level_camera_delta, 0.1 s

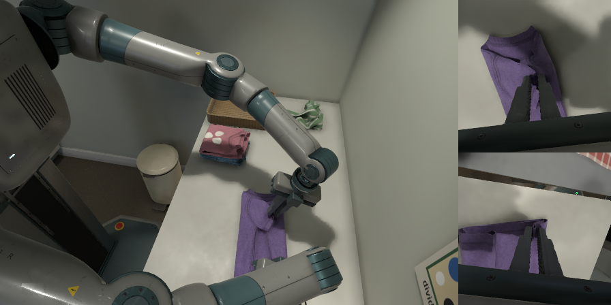R 39 749 198, -49 86 10, -85 -50 17, 12. L 135 736 418, -30 95 6, 93 31 -19, 13. Base. Camera 772, -1 74 67, 100 1 0

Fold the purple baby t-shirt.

R500499501500500500506 L503500500500500500506 B500500500
